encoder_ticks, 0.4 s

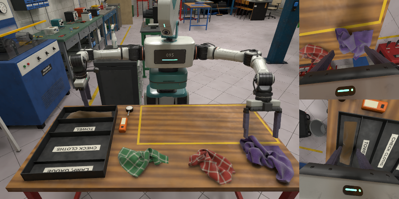R joints 103 80 -89 93 -86 107 -79, 392 -495 960, -8 -1 -100, 100 5 -8, 60. L joints 98 50 -97 70 -93 68 -159, 657 388 927, 41 0 -91, 0 100 0, 125. Torso joints 308. Base. Camera 1299 -106 1535, -85 -2 -53, -1 100 -2
3215,2955,1034,3106,1066,3270,1145,60,3158,2620,947,2839,986,2824,235,125,308,0,0,2048

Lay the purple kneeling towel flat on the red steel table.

3215,2955,1034,3106,1066,3270,1145,60,3114,2598,938,2827,964,2775,260,115,308,0,0,2048
